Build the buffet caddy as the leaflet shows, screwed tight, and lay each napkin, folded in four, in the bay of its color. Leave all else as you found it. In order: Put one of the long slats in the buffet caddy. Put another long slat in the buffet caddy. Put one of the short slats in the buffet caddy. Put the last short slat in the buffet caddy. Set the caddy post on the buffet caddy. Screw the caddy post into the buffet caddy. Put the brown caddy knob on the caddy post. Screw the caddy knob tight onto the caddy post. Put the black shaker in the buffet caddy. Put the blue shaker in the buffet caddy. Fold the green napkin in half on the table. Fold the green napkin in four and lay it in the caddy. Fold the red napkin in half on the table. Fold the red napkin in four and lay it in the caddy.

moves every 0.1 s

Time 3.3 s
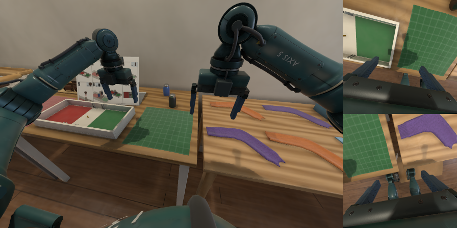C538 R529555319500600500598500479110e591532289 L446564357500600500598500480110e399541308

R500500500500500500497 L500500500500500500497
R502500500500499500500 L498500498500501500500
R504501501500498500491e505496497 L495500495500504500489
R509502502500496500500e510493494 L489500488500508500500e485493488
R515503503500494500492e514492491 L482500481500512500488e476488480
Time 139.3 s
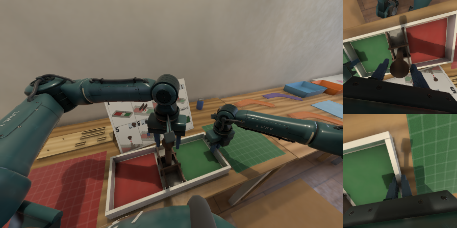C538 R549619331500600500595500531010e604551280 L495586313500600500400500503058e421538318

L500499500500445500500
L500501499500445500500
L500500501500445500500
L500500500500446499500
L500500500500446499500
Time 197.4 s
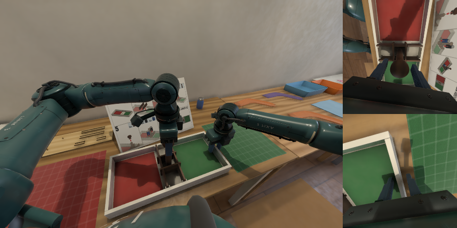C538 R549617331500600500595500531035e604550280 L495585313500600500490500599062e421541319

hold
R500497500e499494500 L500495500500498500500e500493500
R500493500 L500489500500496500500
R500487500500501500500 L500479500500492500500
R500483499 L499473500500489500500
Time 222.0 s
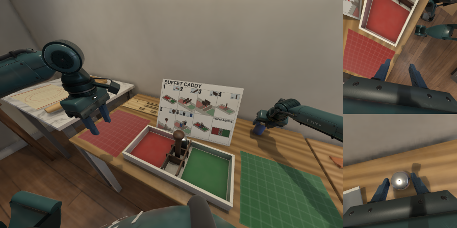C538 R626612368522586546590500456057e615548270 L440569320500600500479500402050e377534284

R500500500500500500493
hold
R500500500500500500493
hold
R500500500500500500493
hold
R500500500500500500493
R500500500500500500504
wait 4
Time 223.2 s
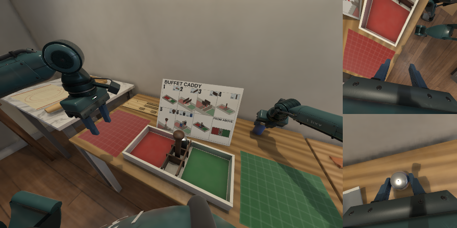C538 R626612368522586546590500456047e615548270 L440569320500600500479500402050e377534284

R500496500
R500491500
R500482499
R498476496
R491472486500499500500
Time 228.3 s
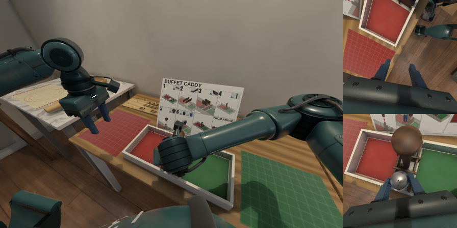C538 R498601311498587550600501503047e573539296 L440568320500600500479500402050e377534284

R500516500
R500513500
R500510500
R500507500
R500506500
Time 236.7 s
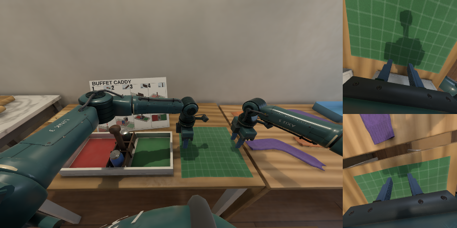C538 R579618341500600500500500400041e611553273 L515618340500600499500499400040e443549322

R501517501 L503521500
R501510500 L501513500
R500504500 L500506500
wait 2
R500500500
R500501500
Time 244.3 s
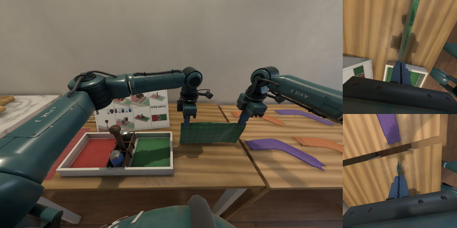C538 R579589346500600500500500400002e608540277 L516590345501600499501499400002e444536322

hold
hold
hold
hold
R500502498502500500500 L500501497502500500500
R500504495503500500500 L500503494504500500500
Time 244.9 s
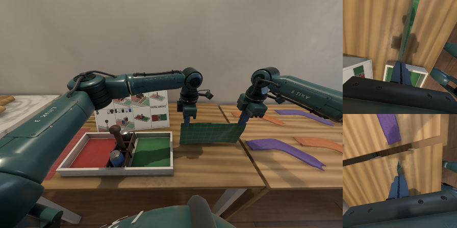C538 R579590345500600502500502400002e609540276 L516590344501600501501501400002e444536322

R500508491506500500500 L500507490506500500500
R501512487508500500500 L500512487508500500500
R500515484508500500500 L500514484508500501500
R500515484507500501500 L501514484507500501500
R500515485507500501500 L500515485507500500500
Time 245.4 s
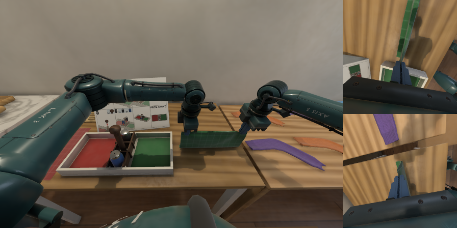C538 R579597338500599515500515401002e617544267 L516597337500599515501515401002e441537322

R501515486507500500500 L500516485507500500500
R500516485507500500500 L500515485507500500500
R500516485507500500500 L500515485507500500500
R501515485508500500500 L500515485508500500500
R501514485508500500500 L501515485508500500500
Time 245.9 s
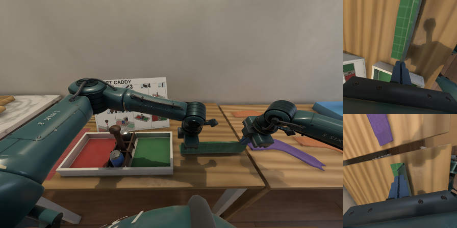C538 R579605330500596529500529404002e624548256 L516605329500596528501528404002e442540322

R500515485508500500500 L501514485508500500500
R500515485508500500500 L500514485508500500500e510502500
R500515485508500501500 L500515486508500501500
R500514484508500501500 L501514485508500501500
R500514484508500500500 L500514484507500500500
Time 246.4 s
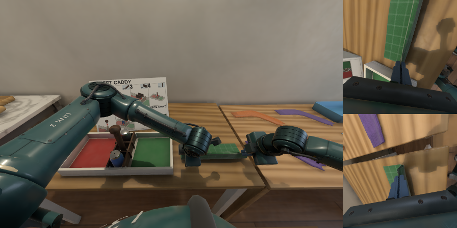C538 R579612323500591541500541409002e628551244 L516612322500591541501541409002e447542322

R500513485508500500500 L500513484507500500500
R500513484507500500500 L500513484507500500500
R501513483507500500500 L500512483507500500500
R500513483507500500500 L500512483507500500500
R500512484506500500500 L500512484507500501500
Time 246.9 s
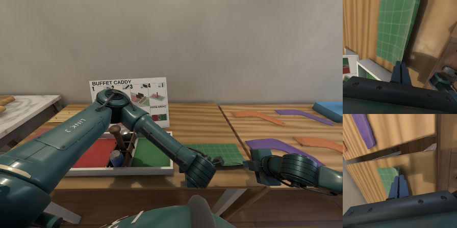C538 R579619314500585553500553415002e630553234 L516619313500585552501552415002e455547321

R500509488505499500500 L500509488505500501500
R500505492 L501506492503500500500
R500502496501500500500
R500501499 L500501499
hold
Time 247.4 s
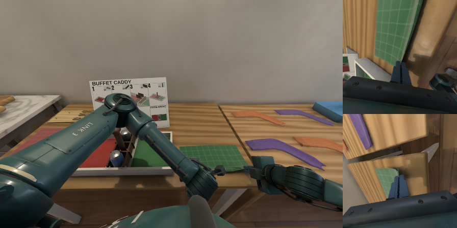C538 R579621310500582557500557418002e631554229 L516622309500582557501557418002e460550320

hold
R500500500500500500520 L500500500501500500520
hold
L500500500500500500500
hold
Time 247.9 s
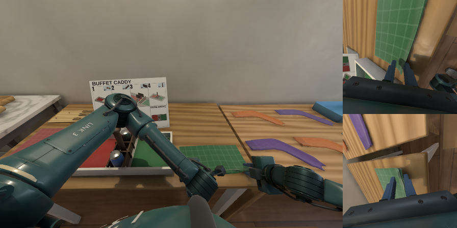C538 R579621310500582557500557418022e631554230 L516622309500582557501557418022e460550319

R500499500
R500497498 L500497498
R500494496 L500494496
R500491493 L500491494
R501489492 L500489492
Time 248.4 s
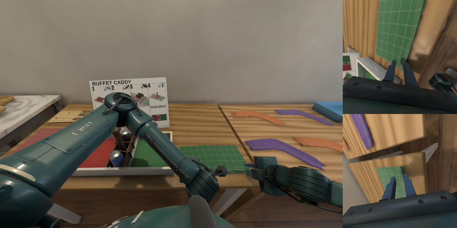C538 R579619309500582557500557418022e631552228 L516619308500582557501557418022e460549319

R501487491498500500500 L500488491498500500500e503492500
R501487490496500500500 L501487490496500500500
R500485491494500500500 L500484491493500500500
R500482493492500500500 L500481492492500500500
R500483497491500500500 L500483496492500500500
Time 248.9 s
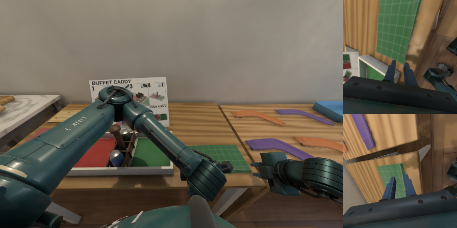C538 R579609304500587549500549413022e632549225 L516610303500587549501549413022e459545320

R500487499492500500500 L500487499493500500500
R500492500 L500493501495500500500
hold
R500500500
hold
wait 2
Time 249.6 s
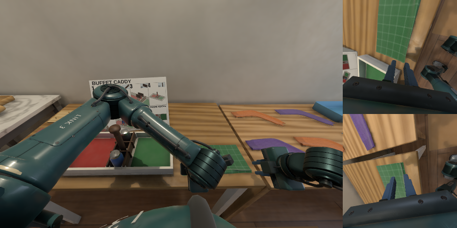C538 R579607304500590544500544410022e632548227 L516607303500590543501543410022e456543321

R499500500499498499504e500495503 L500499503500502501504
R499499500498495498505 L500499507498505501500
R498498501496491496500 L500499513496509502500
R497499501494487495503 L501499518495513504503
R496498501494485495500 L502498520494515505500
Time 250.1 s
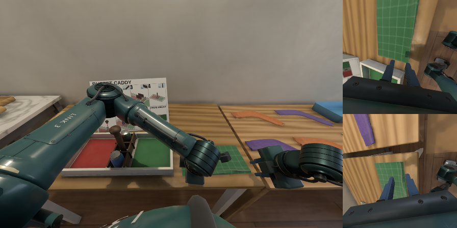C538 R578607304499592539514539409030e632548230 L516608308502592539488539409029e451542321

R496498500494485495504 L501499519494515505503
R496498501494485495500 L501499518494515505500
R496499501494484495504 L502499518494516505504
R495500501494484494500 L502499518494516504500
R495500501494485494500 L502500517494515504500
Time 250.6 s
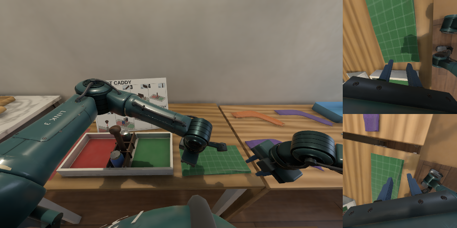C538 R576607304498596528543526413038e630548237 L517608317503596528459526413036e445540322

R494500502494485495500 L502500516494515505500
R495500502494485496500 L502500515494515505504
R494501502495484496500 L503500515494516504500
R493501502496483497505 L503501515494516503500
R493502502497483497500 L505501515495516502500e503499500
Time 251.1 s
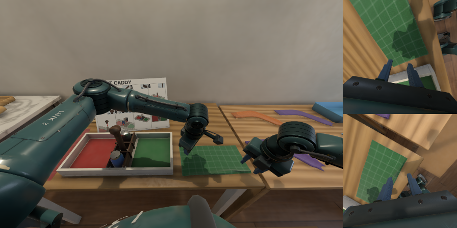C538 R572607305499598518568514428043e628548245 L519608326501599516434512426040e444540322

R493503502497484498497 L506501515495516501500
R492504502496484498500 L507503515495516501500
R492504502496483497500 L509504515495516501500
R491504503497483497500 L511504515495517500500
R490505503497484498500 L512504513495517500500
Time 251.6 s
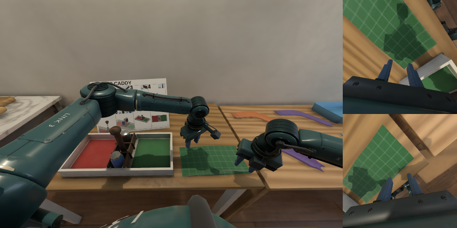C538 R568610307499599512587506452040e626549252 L523610334502600506415505448040e448543322

R489505503496484498500 L513505511495516500500
R487505503496483498500 L515506509495516501500
R485506504497483498500 L516507507495516501500
R482508505498483498500 L519508504496516500500
R473511507499483499500 L528511501498517500500
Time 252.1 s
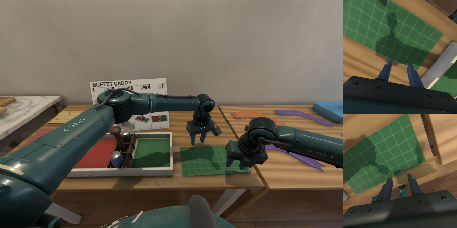C538 R560613309501600505598501481040e620551261 L531613338501600495403500475040e459548320

R466515509500483500500 L536515499499516500500
R470518507500486500500 L534519498500513500500
R479518505500490500500 L525520498501510500500
R489514503501495500500 L514516499
R496510501 L506510500
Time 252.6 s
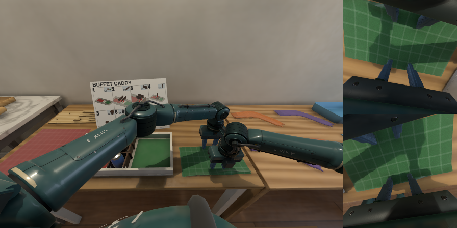C538 R547622312500600505600500503040e612556271 L546622337500600494400499496040e477554313

R499505500 L502505500
R499501500500500500500
L500500500500500500500
hold
hold
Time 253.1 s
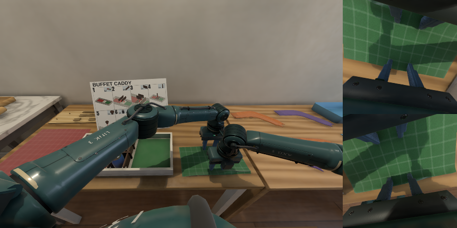C538 R547623312500600506600500503040e612557271 L546624337500600494400500496040e478555312

R500503500 L500503500
R500507500 L501506501
R500508499 L501507501
R500507500 L500506500
R500505500 L499505500
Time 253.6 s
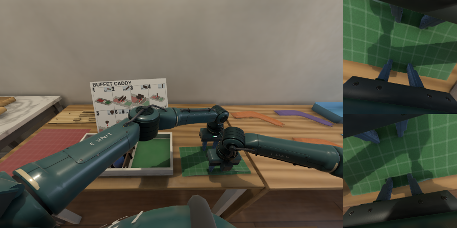C538 R547626312500600505600500503040e611558271 L546626337500600494400500496040e478556312

R500504500 L500504500
L500503500
hold
hold
R500502500500500500494 L500503500500500500494
hold
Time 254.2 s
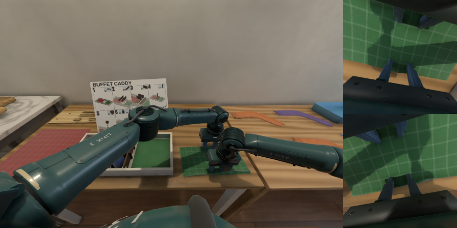C538 R547626312500600506600500503034e611558272 L546627337500600495400500496034e478556312

hold
hold
R501502499499500500496 L500503500499500500495
hold
R501502500
hold
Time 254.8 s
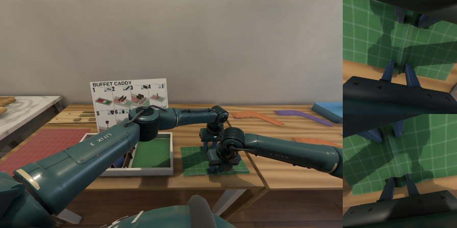C538 R547626312500600505600500503030e611558272 L546627338500600494400500496029e479556312

R501502500500500500494 L499503500500500500495
hold
hold
L500503500
R500502500500500500495 L500503500500500500494
